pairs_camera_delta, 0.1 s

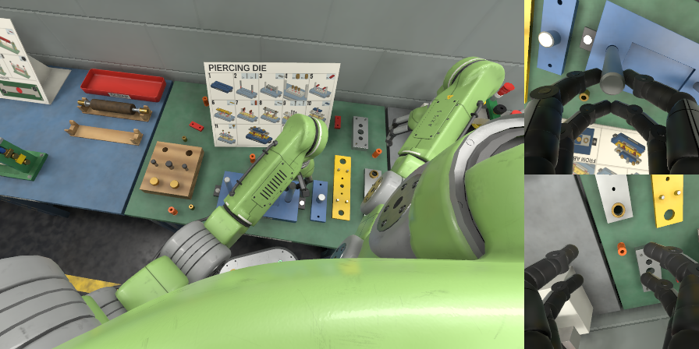R 428 -95 734, 0 39 92, -92 -36 15, 66, tips 18 -41 147, 18 41 147, -18 41 147, -18 -41 147. L 84 20 727, 0 39 92, -98 18 -7, 17, tips 19 17 146, 18 -16 147, -18 -6 143, -18 6 143. Base. Head -13 67. Camera 830, 0 -39 -92

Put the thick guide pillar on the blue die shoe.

R: position x=+0 y=+0 z=+0 grip=+1 thumb thumb_x=+0 thumb_y=+0 thumb_z=+0 index index_x=+0 index_y=+0 index_z=+0 middle middle_x=+0 middle_y=+0 middle_z=+0 ring ring_x=+0 ring_y=+0 ring_z=+0 | L: position x=+0 y=+1 z=+3 rotation rx=-0.1 ry=+0.1 rz=+0.0 grip=-15 thumb thumb_x=+0 thumb_y=-15 thumb_z=-6 index index_x=+0 index_y=+21 index_z=-9 middle middle_x=+0 middle_y=+9 middle_z=-4 ring ring_x=+0 ring_y=-9 ring_z=-4 | base forward=+0 left=+0 turn_left=+0.0 | head pan=+0.0 tilt=-0.1
